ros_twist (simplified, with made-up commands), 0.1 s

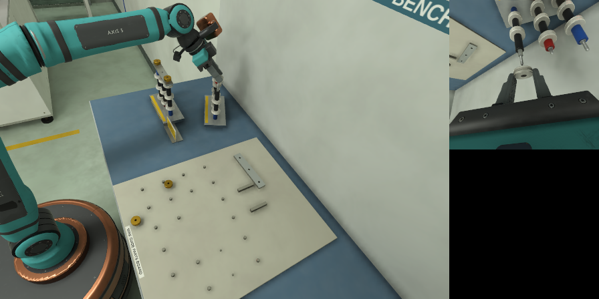R 818 -90 223, 49 -39 -78, 62 79 0, 32. Base. Camera 304 -654 701, 48 45 -75, 76 -64 10

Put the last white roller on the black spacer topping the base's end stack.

twist: {linear: {x: 0.000, y: 0.000, z: -0.082}, angular: {x: 0.00, y: 0.00, z: 0.00}}
gripper: {position: 0.023}
cmd_vel: {linear: {x: 0.000, y: 0.000}, angular: {z: 0.00}}
